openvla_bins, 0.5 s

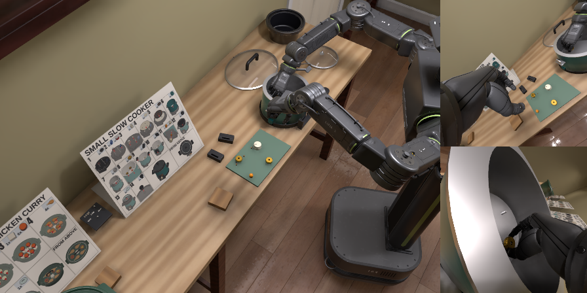R 232 -206 1821, -25 50 83, -37 74 -56, 12, tips 8 21 105, 17 54 106, 6 37 58, -8 35 52, -18 34 46. L 189 -92 1420, 1 60 80, 76 52 -39, 20, tips 13 -17 104, 13 -62 105, 6 -37 62, -9 -34 55, -19 -34 49. Base. Camera 1399, 0 -60 -80

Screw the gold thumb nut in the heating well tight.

128 128 128 128 128 128 43 120 128 128 136 129 127 128 128 128 128 128 128 128 128 128 128 128 128 128 128 128 62 128 128 128 128 128 128 128 128 128 128 128 128 128 128 128 128 128 128
